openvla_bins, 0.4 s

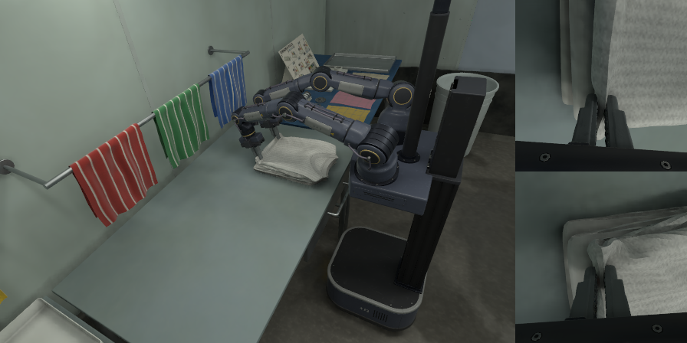R 101 -181 1649, 38 81 45, 79 -3 -61, 7. L 8 -71 1522, 37 81 45, 79 -3 -61, 7. Base. Camera 1772, -11 -78 -61

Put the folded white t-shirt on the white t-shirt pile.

128 129 128 129 129 129 13 127 129 129 128 128 128 13 128 128 128
